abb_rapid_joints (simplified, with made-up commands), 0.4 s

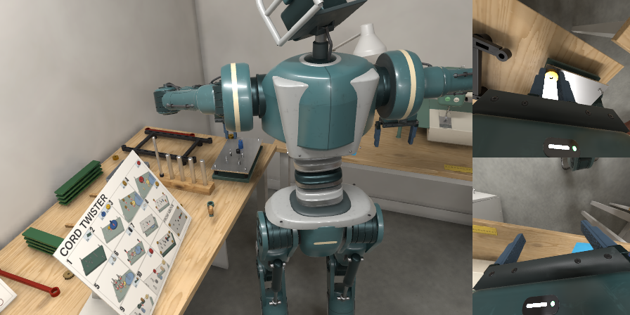R joints 65 88 -92 135 -110 72 -130, 274 -332 111, 0 0 -100, 0 100 0, 110. L joints 68 46 -86 88 75 -77 -147, 490 249 63, 0 -1 -100, -18 -98 1, 23. Torso joints 446. Base. Camera -903 210 869, 84 2 -55, -3 -100 -7
T_ROB_R: MoveAbsJ [65.1,88.0,-91.7,135.1,-110.2,72.1,-129.7], v10, fine, tool0;
T_ROB_R: g_MoveTo 110.0;
T_ROB_L: MoveAbsJ [67.5,45.5,-86.3,87.5,74.8,-76.6,-147.0], v10, fine, tool0;
T_ROB_L: g_MoveTo 23.3;
Set_torso [445.9];
Set_base [0.0,0.0,0.0];

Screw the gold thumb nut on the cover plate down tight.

T_ROB_L: MoveAbsJ [67.7,45.4,-86.5,87.5,74.9,-76.7,-150.8], v10, fine, tool0;
T_ROB_L: g_MoveTo 20.5;
Set_base [0.1,0.0,0.0];
